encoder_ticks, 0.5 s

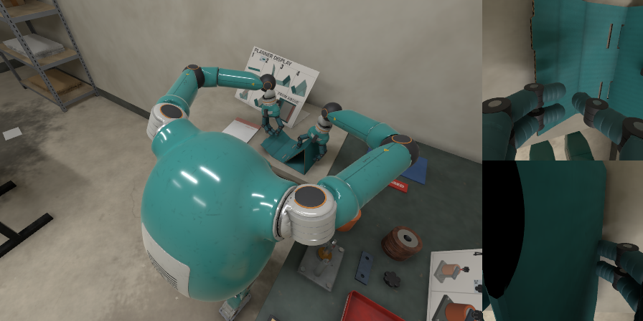R joints 96 43 -88 84 -80 69 -32, 506 -63 909, 0 14 -99, 1 -99 -14, 70, tips 0 -48 145, 12 39 146, -12 39 146. L joints 83 55 -70 94 -81 73 -37, 490 117 934, -1 -30 -95, 0 -95 30, 6, tips 0 18 145, 12 -5 142, -12 -5 142. Torso joints 480. Base. Camera -276 -271 1633, 55 41 -73, 63 -78 4
3142,2533,1045,3008,1141,2830,1688,70,0,-48,145,12,39,146,-12,39,146,2987,2679,1254,3113,1123,2878,1627,6,0,18,145,12,-5,142,-12,-5,142,480,0,0,2048

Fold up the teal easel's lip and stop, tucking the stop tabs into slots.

3131,2519,1036,2996,1134,2821,1687,55,0,-7,136,12,-1,135,-12,-1,135,2927,2726,1286,3111,1162,2833,1546,17,0,18,146,12,-17,147,-12,-17,146,479,0,0,2048
